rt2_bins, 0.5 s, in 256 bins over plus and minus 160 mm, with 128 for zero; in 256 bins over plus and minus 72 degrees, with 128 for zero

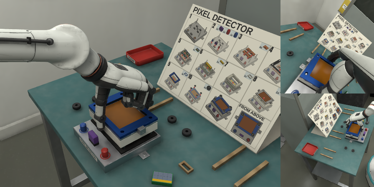R 519 -69 81, 0 0 -100, 97 -25 0, 114, tips 21 -4 177, 34 131 178, 9 131 178, -14 60 80, -31 59 72. Base. Camera 68 -517 611, 61 52 -59, 64 -77 -2

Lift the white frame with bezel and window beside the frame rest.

0 128 128 140 128 128 128 69 128 128 128 128 128 128 128 128 128 128 128 128 128 128 128 128 128 128
